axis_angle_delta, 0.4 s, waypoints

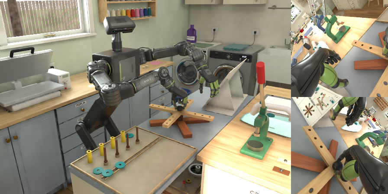R 506 -52 100, 0 0 -100, 87 50 0, 15, tips 13 26 125, 17 69 126, 6 44 70, -10 40 63, -21 40 57. L 601 92 154, 0 0 -100, -94 35 0, 65, tips 15 -7 125, 21 -86 125, 4 -86 126, -12 -87 122, -27 -89 109. Base. Camera 1088 -1209 663, -54 76 -36, 82 57 -2

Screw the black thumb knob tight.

right position: 0.0 0.0 0.0; rotation: -0.03 -0.01 -1.00 0.6; gripper: 2.3; thumb: 0.1 -0.6 0.0; index: 0.0 0.5 0.0; middle: 0.0 0.0 0.0; ring: 0.0 0.0 0.0; little: 0.0 0.0 0.0
left position: 0.0 0.1 0.0; rotation: 0.11 -0.16 -0.98 0.4; gripper: 6.5; thumb: 0.0 0.0 0.0; index: 0.0 0.0 0.0; middle: 0.0 -0.1 -0.1; ring: 0.0 0.0 0.0; little: -0.1 0.0 0.0
